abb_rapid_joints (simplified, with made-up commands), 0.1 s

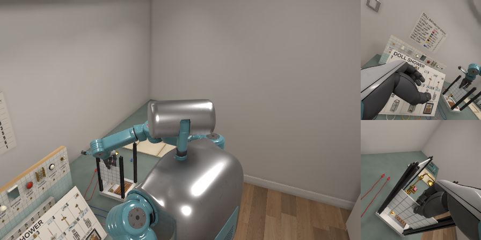R joints 89 4 -112 53 67 -91 127, 589 -158 227, 4 -3 -100, 30 -95 4, 0, tips 15 40 125, 22 54 125, 4 54 125. L joints -41 12 43 126 108 -57 5, 268 315 281, 36 -89 -26, -93 -38 0, 31, tips 15 -23 125, 21 -70 125, 4 -70 125. Torso joints 421. Base. Camera -349 601 1125, 49 -74 -46, -82 -57 6
T_ROB_R: MoveAbsJ [88.8,3.7,-112.0,53.1,66.6,-91.5,127.3], v10, fine, tool0;
T_ROB_R: g_MoveTo 0.0;
T_ROB_R: Set_thumb [15.4,39.8,124.7];
T_ROB_R: Set_index [21.6,54.1,125.3];
T_ROB_R: Set_middle [4.0,53.9,125.4];
T_ROB_L: MoveAbsJ [-40.9,11.9,42.8,126.1,107.9,-56.9,4.9], v10, fine, tool0;
T_ROB_L: g_MoveTo 31.3;
T_ROB_L: Set_thumb [15.4,-23.3,124.7];
T_ROB_L: Set_index [20.9,-69.7,125.2];
T_ROB_L: Set_middle [4.3,-69.5,125.2];
Set_torso [421.3];
Set_base [0.0,0.0,0.0];

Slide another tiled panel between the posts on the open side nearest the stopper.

T_ROB_R: MoveAbsJ [88.3,3.5,-112.0,52.5,66.3,-91.1,127.2], v30, fine, tool0;
T_ROB_R: g_MoveTo 0.2;
T_ROB_R: Set_thumb [16.4,51.7,120.8];
T_ROB_R: Set_index [20.8,46.4,122.3];
T_ROB_R: Set_middle [4.2,50.1,123.6];
T_ROB_L: g_MoveTo 31.1;
T_ROB_L: Set_thumb [15.6,-23.3,124.7];
T_ROB_L: Set_middle [4.3,-69.3,124.8];
Set_base [0.1,-0.2,0.0];
